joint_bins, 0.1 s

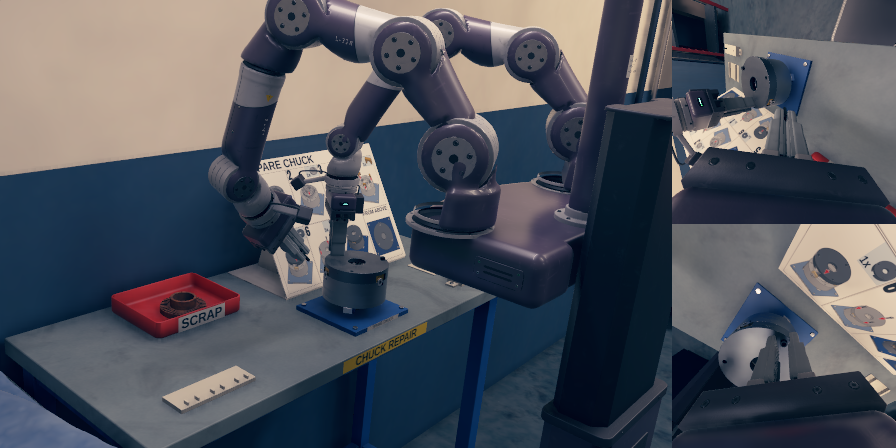R joints -28 38 32 80 0 30 157, 437 15 124, 0 0 -100, 78 -63 0, 17. L joints 27 33 32 101 54 52 -74, 374 188 173, 2 -71 -71, -2 71 -71, 4. Torso joints 855. Base. Camera -486 1050 616, 64 -71 -30, -73 -68 7

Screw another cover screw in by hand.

128 128 128 128 128 128 88 47 128 128 128 128 128 128 128 1 128 128 128 128
